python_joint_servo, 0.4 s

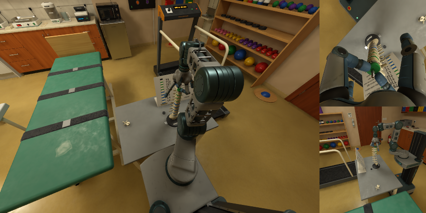R joints 37 -19 -14 118 0 76 -21, 440 -177 370, 0 0 -100, 100 7 0, 20, tips 0 -19 127, 102 0 154, 0 20 127, -102 0 153. Torso joints 589. Base. Head -22 52. Camera 10 135 855, 58 -23 -78, -37 -93 0
arm.servo_j([0.643, -0.334, -0.245, 2.051, -0.008, 1.333, -0.369])
arm.gripper.move(0.020)
arm.move_thumb(0.000, -0.019, 0.127)
arm.move_index(0.102, 0.000, 0.154)
arm.move_middle(0.000, 0.020, 0.127)
arm.move_ring(-0.102, 0.000, 0.153)
torso.move(0.589)
base.move(0.000, 0.000, 0.000)
head.move(-0.380, 0.899)

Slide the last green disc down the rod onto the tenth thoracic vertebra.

arm.servo_j([0.643, -0.335, -0.243, 2.065, -0.007, 1.317, -0.369])
arm.gripper.move(0.016)
arm.move_thumb(0.000, -0.017, 0.126)
arm.move_middle(0.000, 0.018, 0.125)
